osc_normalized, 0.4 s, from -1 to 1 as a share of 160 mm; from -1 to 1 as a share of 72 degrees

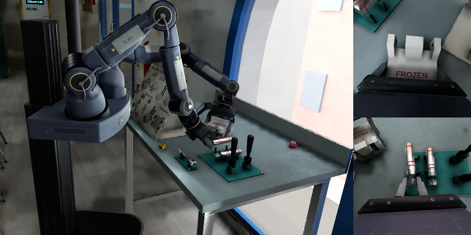R 525 -86 55, 52 33 -79, 54 -84 0, 23. L 570 137 21, -29 -46 -84, -84 54 0, 104. Base. Camera 449 -1210 563, -5 94 -34, 100 6 4

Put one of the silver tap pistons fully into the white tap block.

[-0.172, 0.239, -0.083, 0.002, -0.001, 0.278, 1.00, -0.003, 0.002, 0.001, 0.000, 0.000, 0.000, -0.71, 0.000, 0.000, 0.000]
